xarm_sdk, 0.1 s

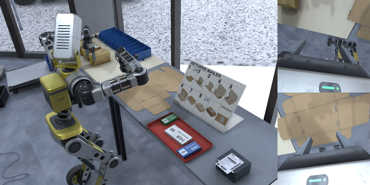R 436 -15 966, 27 0 -96, 0 -100 0, 80. L 341 414 985, 0 0 -100, 0 -100 0, 110. Base. Camera -350 -1436 1948, 42 71 -57, 83 -55 -7
right.set_servo_cartesian([435.7, -15.1, 965.9, 180.0, -15.4, 0.0])
right.set_gripper_position(618)
left.set_servo_cartesian([341.1, 413.9, 984.9, 180.0, 0.0, 0.0])
left.set_gripper_position(850)
base.move(0.0, 0.0, 0.0)

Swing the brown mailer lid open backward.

right.set_servo_cartesian([451.1, -25.6, 925.4, 180.0, -23.2, -0.1])
right.set_gripper_position(541)
left.set_servo_cartesian([341.2, 413.8, 985.1, 180.0, 0.0, 0.0])
